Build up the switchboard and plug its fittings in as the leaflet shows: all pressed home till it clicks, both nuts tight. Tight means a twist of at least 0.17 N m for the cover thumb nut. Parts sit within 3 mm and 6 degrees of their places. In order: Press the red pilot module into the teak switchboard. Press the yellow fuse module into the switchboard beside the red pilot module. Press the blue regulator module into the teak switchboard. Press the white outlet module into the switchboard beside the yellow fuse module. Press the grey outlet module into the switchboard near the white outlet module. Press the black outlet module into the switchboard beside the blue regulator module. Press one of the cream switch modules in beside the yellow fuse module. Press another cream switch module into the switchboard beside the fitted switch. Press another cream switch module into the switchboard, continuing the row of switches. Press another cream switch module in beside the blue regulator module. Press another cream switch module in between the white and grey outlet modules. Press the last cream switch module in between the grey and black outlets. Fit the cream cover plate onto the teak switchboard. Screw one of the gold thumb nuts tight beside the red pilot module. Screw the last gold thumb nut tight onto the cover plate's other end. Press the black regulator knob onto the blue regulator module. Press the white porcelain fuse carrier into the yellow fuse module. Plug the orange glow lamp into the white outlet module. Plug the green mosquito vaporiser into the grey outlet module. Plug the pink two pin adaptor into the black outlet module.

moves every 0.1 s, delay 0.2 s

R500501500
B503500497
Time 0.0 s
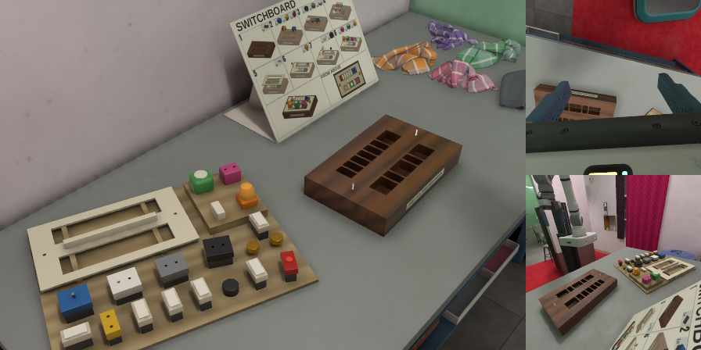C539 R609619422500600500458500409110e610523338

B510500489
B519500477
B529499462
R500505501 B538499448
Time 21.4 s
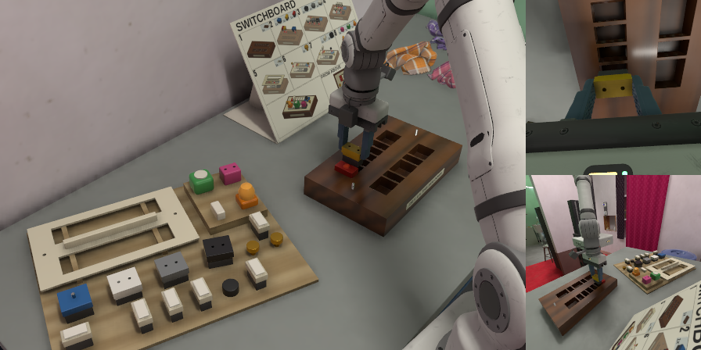C539 R545679489500600500575500434044e557558423

R501508501
R502512502499500500500
R502514502
R501512501
R500509500
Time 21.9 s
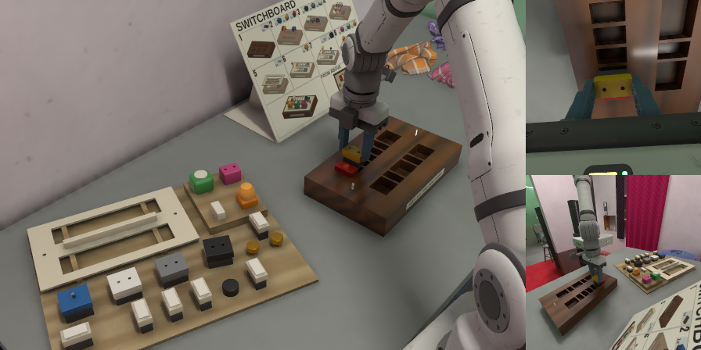C539 R546681490500600499575499434044e557559425

R501507500
hold
hold
hold
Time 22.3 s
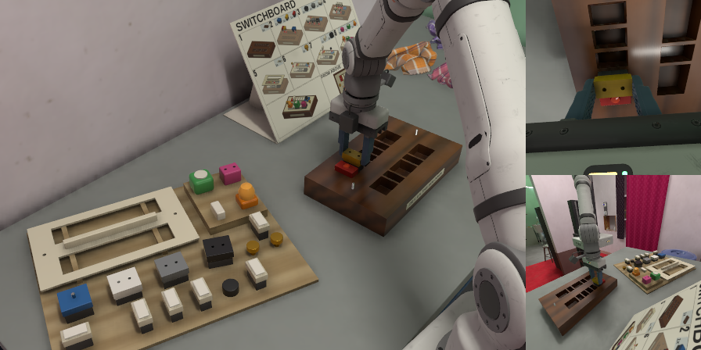C539 R546683490500600499575499434044e557560425

R500509500
R500515500
R500519500
R501519500
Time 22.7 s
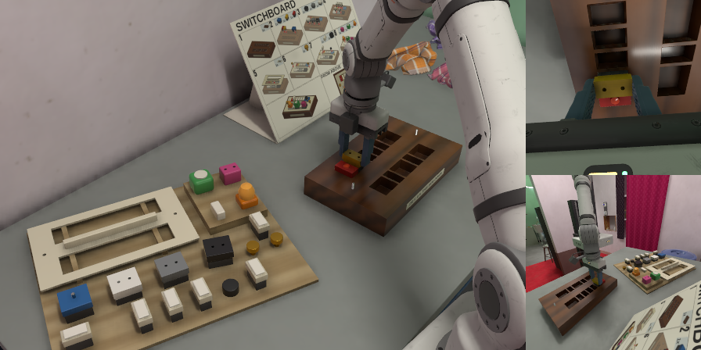C539 R546684490500600499575499434044e557561426

R501516500
R501515500
hold
hold
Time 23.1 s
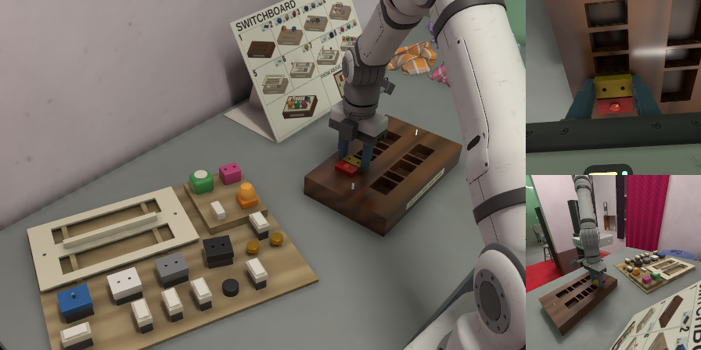C539 R546688490500600499575499434044e557563427

R500509500
R500506500
R500505500
hold
hold
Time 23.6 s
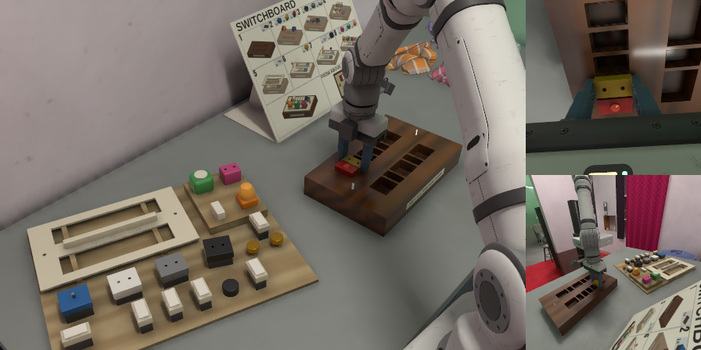C539 R546688490500600499575499434044e556563427

R500504500500500500515
R500504500500500500509
hold
hold
hold
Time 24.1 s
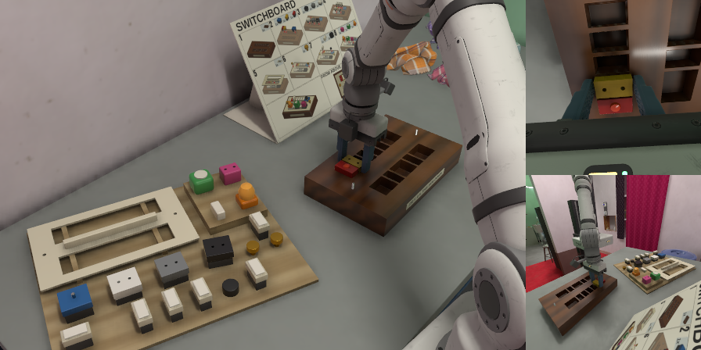C539 R546688490500600499575500434054e557563427

R500502500
R500492499
R497482497500500500506
R484479488500502500500
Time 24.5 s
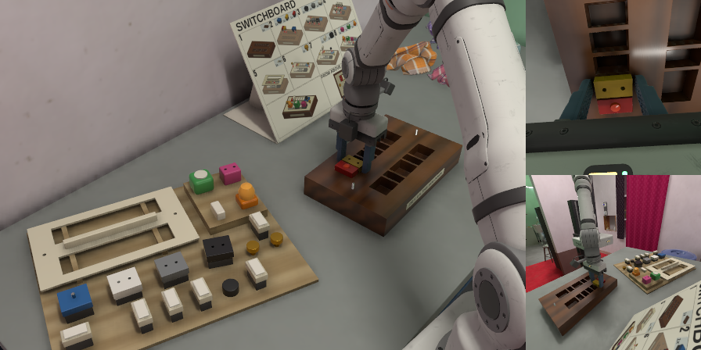C539 R546687490500600499575499434053e557562426

R468484478500503500500
R456493471500504500500
R452500469500504500500
R452504467500505500500
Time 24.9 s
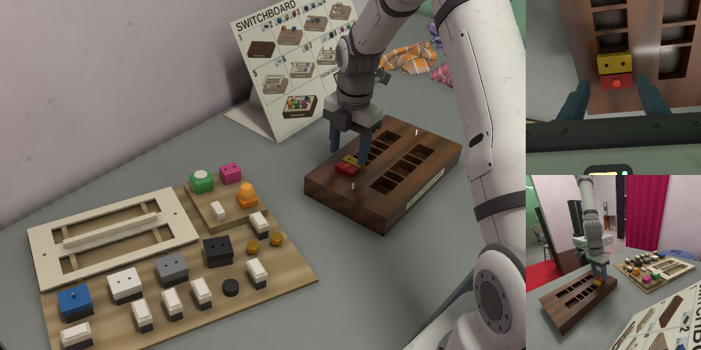C539 R540679485500600499574500433059e554556421

R451505466500505500500
R449505465499504500500
R448505466499504500500
R448505467500504501500
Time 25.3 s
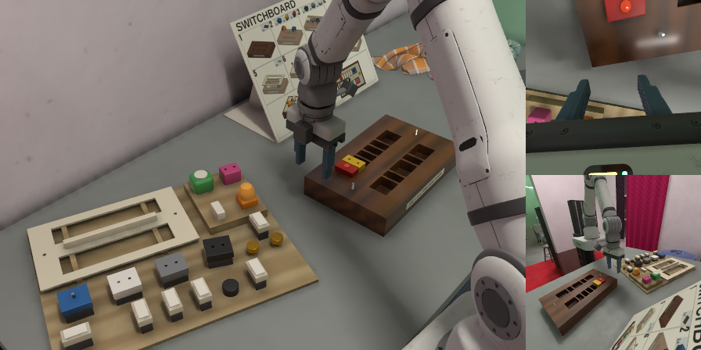C539 R518678470501600500569499427059e540552413

R449504466500505501500
R450505466500505501500
R450506466500504500500
R450507466500504500500
